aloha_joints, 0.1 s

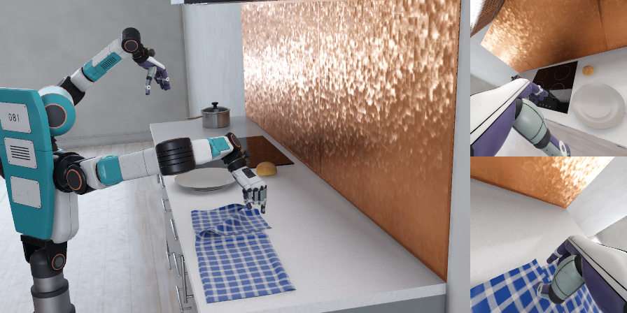R joints 4 105 -5 106 70 -96 115, 391 -585 977, 0 1 -100, -17 -99 -1, 22, tips 15 19 122, 15 76 123, 6 36 87, -8 31 79, -18 32 71. L joints 128 4 -70 61 76 -105 54, 560 -54 1314, 0 0 -100, -100 0 0, 93, tips 15 10 122, 21 -103 119, 4 -105 123, -13 -106 119, -28 -102 98. Torso joints 335. Camera -1073 -1524 1615, 79 55 -26, 56 -83 -5
[2.239, 0.074, -1.225, 1.059, 1.331, -1.827, 0.942, 1.00, 0.015, 0.010, 0.122, 0.021, -0.103, 0.119, 0.004, -0.105, 0.123, -0.013, -0.106, 0.119, -0.028, -0.102, 0.098, 0.075, 1.839, -0.085, 1.848, 1.223, -1.668, 2.014, 0.24, 0.015, 0.019, 0.122, 0.015, 0.076, 0.123, 0.006, 0.036, 0.087, -0.008, 0.031, 0.079, -0.018, 0.032, 0.071, 0.335]

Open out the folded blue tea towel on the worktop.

[2.239, 0.072, -1.225, 1.058, 1.331, -1.826, 0.942, 1.00, 0.015, 0.010, 0.122, 0.021, -0.103, 0.119, 0.004, -0.105, 0.123, -0.013, -0.106, 0.119, -0.028, -0.102, 0.098, 0.058, 1.827, -0.087, 1.854, 1.208, -1.659, 2.030, 0.22, 0.015, 0.020, 0.122, 0.015, 0.075, 0.123, 0.006, 0.036, 0.087, -0.008, 0.032, 0.078, -0.018, 0.032, 0.071, 0.335]
